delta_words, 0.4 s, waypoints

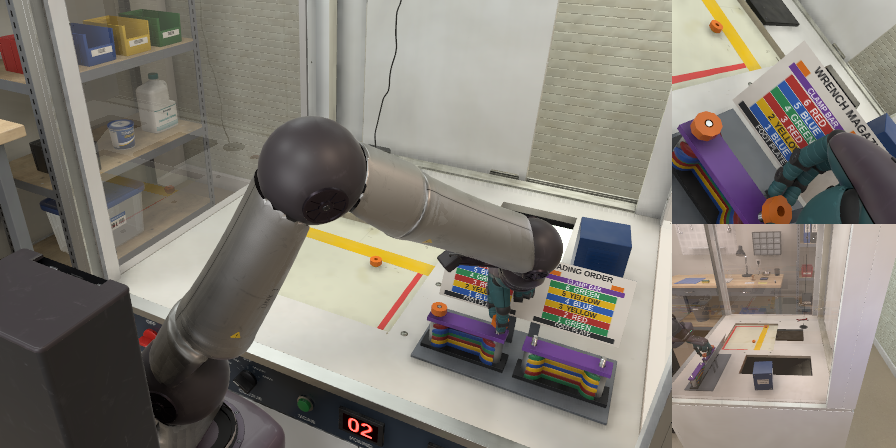R 270 593 754, 9 100 1, 14 -3 99, 20, tips 15 27 124, 23 62 125, 7 62 125, -10 43 56, -22 42 51. Base. Camera 693, 0 49 87, 100 -1 0

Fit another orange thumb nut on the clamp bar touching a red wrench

R right 1 down 8 tipnear 1 cw 2 tipleft 5 close 15t500512497i499496499m499492496r500500500l501499501 B500500500
